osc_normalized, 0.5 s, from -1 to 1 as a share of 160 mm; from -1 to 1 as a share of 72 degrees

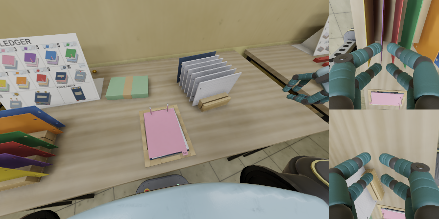R 303 -505 171, 31 -5 -95, -94 15 -32, 12, tips 19 -27 131, 19 1 127, -19 2 127, -19 -27 131. L 273 441 214, -2 -4 -100, 100 9 -2, 6, tips 19 11 131, 19 -11 131, -19 -11 131, -19 11 131. Base. Camera 123 -14 447, 59 -10 -80, -18 -98 0

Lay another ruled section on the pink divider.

[0.000, 0.003, 0.001, 0.000, 0.000, 0.000, 0.79, 0.000, 0.000, 0.000, 0.000, 0.000, 0.000, 0.000, 0.000, 0.000, 0.000, 0.000, 0.000, -0.017, 0.113, -0.167, 0.007, -0.007, -0.018, 0.88, 0.000, 0.000, 0.000, 0.000, 0.000, 0.000, 0.000, 0.000, 0.000, 0.000, 0.000, 0.000, 0.000, 0.000, 0.000]
